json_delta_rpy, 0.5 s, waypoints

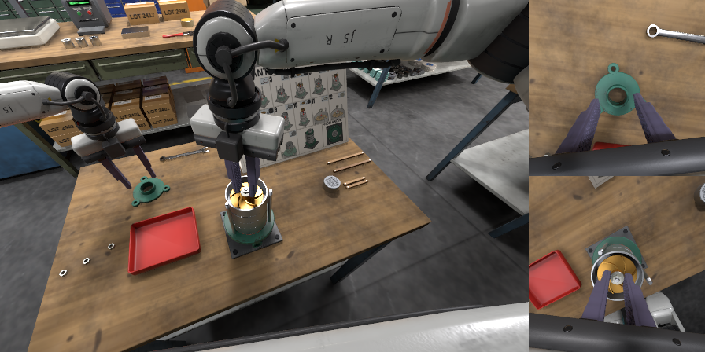R 392 0 180, 0 0 -100, -40 -92 0, 22. L 550 302 63, 0 0 -100, 49 -87 0, 56. Base. Head -7 50. Camera 146 -9 511, 63 -8 -77, -12 -99 0

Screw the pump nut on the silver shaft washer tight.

{"right": {"position": {"x": 0.0, "y": -0.3, "z": 0.2}, "rotation": {"roll": -0.2, "pitch": 0.2, "yaw": 60.0}}, "left": {"position": {"x": 0.0, "y": -0.1, "z": 0.0}, "rotation": {"roll": -0.1, "pitch": -0.1, "yaw": -0.1}}}
